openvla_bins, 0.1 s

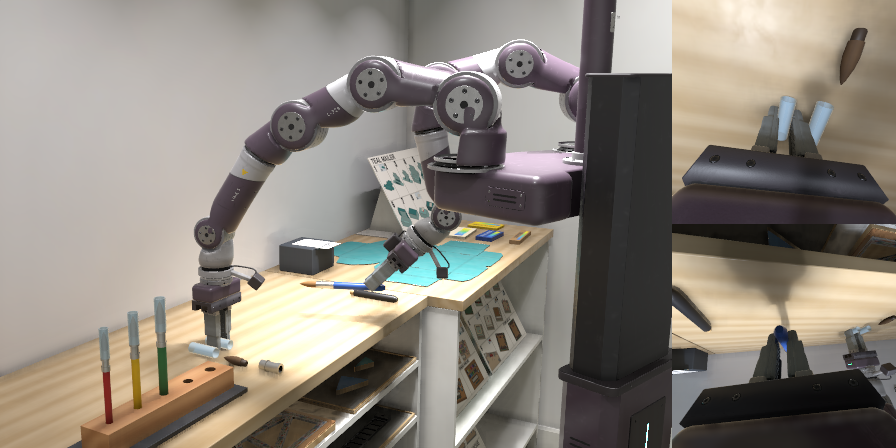R 81 129 1622, -70 67 26, -17 20 -97, 14. L -234 233 1464, 0 98 20, -50 17 -85, 19. Base. Camera 1396, 0 -98 -20

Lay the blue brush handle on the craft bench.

128 128 128 128 128 128 1 128 128 128 128 128 128 93 128 128 128
